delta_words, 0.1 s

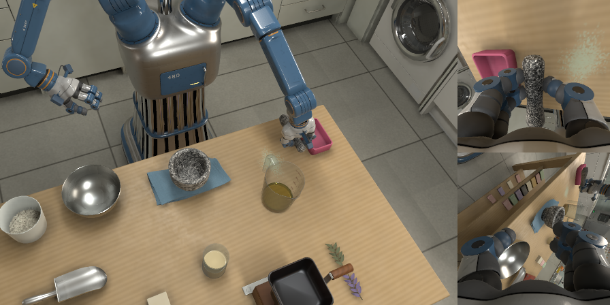R -323 1035 795, 73 68 -8, 68 -73 -8, 50, tips 0 -37 116, 15 35 118, -15 36 117. L 332 1151 790, 19 98 8, -90 21 -39, 20, tips 0 22 115, 15 -20 117, -15 -21 117. Camera 1238, 8 84 53, 100 -9 0

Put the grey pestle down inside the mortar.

R right 0 open 1t500500500i500499499m500500500 L left 2 up 4 tipaway 0 close 15t500481487i500516490m500517490
